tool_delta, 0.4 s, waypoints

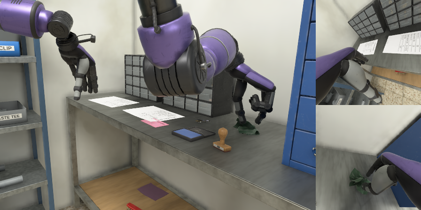R 393 269 972, 1 100 1, 100 -1 -3, 18, tips 26 50 218, 27 112 219, 11 77 130, -17 70 116, -37 68 104. L -347 199 1160, 0 100 0, -11 0 -99, 168, tips 26 19 216, 37 -182 218, 7 -183 219, -22 -184 213, -49 -181 180. Camera 1207, 0 22 98, 100 -1 0

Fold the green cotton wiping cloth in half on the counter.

R500500475500500500509t500493500i501508501m499500500r500500500l500501500 L500500500500500500500
